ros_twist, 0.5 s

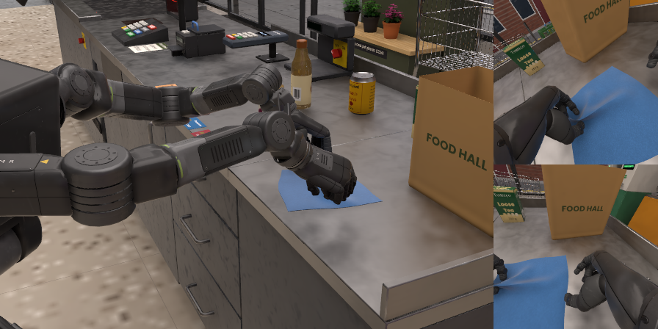R 612 280 48, -8 49 -87, 99 17 1, 27, tips 15 18 125, 15 76 126, 6 44 74, -10 40 66, -22 39 60. L 537 441 14, 13 -22 -97, -88 -48 0, 6, tips 16 -31 122, 17 -61 123, 6 -44 68, -10 -40 61, -21 -40 55. Camera 828 -712 568, -33 85 -42, 93 36 -2

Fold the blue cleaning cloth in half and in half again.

right_twist: {linear: {x: 0.001, y: 0.000, z: -0.032}, angular: {x: 0.00, y: 0.00, z: 0.00}}
right_gripper: {position: 0.027}
right_thumb: {thumb_x: 0.000, thumb_y: 0.000, thumb_z: 0.000}
right_index: {index_x: 0.000, index_y: 0.000, index_z: 0.000}
right_middle: {middle_x: 0.000, middle_y: 0.000, middle_z: 0.000}
right_ring: {ring_x: 0.000, ring_y: 0.000, ring_z: 0.000}
right_little: {little_x: 0.000, little_y: 0.000, little_z: 0.000}
left_twist: {linear: {x: 0.080, y: -0.028, z: -0.001}, angular: {x: -0.01, y: 0.00, z: -0.50}}
left_gripper: {position: 0.010}
left_thumb: {thumb_x: -0.001, thumb_y: 0.003, thumb_z: 0.002}
left_index: {index_x: -0.001, index_y: -0.003, index_z: 0.001}
left_middle: {middle_x: 0.000, middle_y: 0.000, middle_z: 0.003}
left_ring: {ring_x: 0.000, ring_y: -0.002, ring_z: 0.004}
left_little: {little_x: -0.002, little_y: 0.001, little_z: 0.001}
